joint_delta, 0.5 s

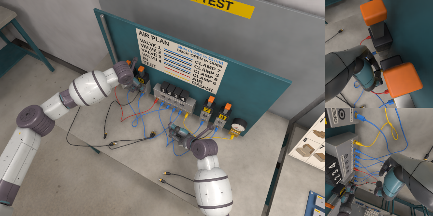R joints 90 45 -53 92 103 -65 134, 829 -90 976, 19 98 -3, -1 -3 -100, 8, tips 24 38 133, 26 79 136, 9 54 93. L joints 113 28 -75 64 70 -90 135, 971 169 930, 26 -54 -80, 4 -82 57, 0, tips 23 -44 133, 27 -70 136, 9 -56 79. Torso joints 378. Base. Camera 467 -288 1949, 40 25 -88, 48 -87 -3

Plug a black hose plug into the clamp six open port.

R500499500497500499498501t500499500i500500500m500500499 L503485501469498505486500t505479488i505520487m500500500 B500500500
